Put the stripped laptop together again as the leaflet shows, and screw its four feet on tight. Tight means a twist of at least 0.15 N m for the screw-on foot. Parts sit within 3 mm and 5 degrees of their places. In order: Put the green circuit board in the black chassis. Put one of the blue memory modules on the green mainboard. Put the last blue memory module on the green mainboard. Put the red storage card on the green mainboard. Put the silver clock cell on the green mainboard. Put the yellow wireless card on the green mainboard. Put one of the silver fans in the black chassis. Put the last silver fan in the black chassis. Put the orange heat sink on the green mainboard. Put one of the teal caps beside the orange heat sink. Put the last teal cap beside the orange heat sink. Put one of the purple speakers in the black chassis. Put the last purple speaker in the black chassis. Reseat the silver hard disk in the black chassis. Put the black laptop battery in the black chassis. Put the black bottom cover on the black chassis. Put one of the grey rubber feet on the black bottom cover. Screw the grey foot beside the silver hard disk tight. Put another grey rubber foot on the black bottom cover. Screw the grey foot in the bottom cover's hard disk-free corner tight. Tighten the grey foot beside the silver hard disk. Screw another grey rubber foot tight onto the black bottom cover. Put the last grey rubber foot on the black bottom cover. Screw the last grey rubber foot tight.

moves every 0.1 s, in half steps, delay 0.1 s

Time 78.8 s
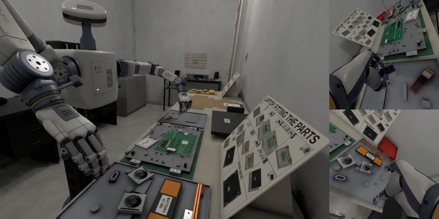C517 R451558328500600500594500465096t515488623i521606624m504606625r487607622l472604602e379448355 L528583489503599489476512596014t517475607i518435608m506455565r490458558l478459553e476518581

L477500444505464504500
L480500444505464504500e533492476
L478500442505464504500
L479500441505464504500
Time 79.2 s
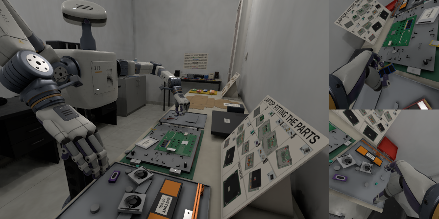C517 R451558328500600500594500465096t515488623i521606624m504606625r487607622l472604602e379448355 L524583477503600493451507587014t517475607i518435608m506455565r490458558l478459553e483517576

L478502439505464504500
L478498439505462504500
L478496439505462504500
L476498438505462504500
